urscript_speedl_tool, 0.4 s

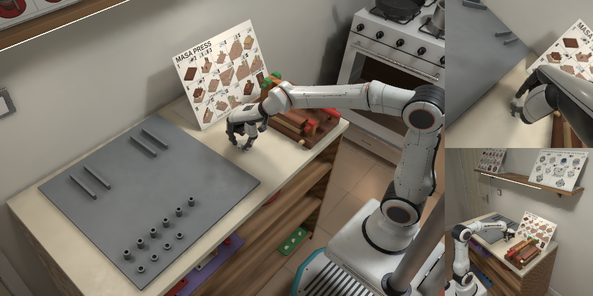R 74 1048 1075, 0 100 1, -85 0 52, 12, tips 22 43 176, 22 91 178, 9 62 99, -14 58 89, -31 56 81. Base. Camera 1070, 0 71 71, 100 -1 0

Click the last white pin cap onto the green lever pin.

speedl(in_tool([-0.003, -0.001, 0.004, 0.01, 0.50, 0.00]), a=5)
rq_move(231)
set_thumb([0.000, -0.003, 0.000])
set_index([0.000, 0.000, 0.000])
set_middle([0.000, -0.001, 0.010])
set_ring([0.000, -0.003, 0.008])
set_little([-0.001, 0.000, 0.007])
set_base([0.000, 0.000, 0.000])
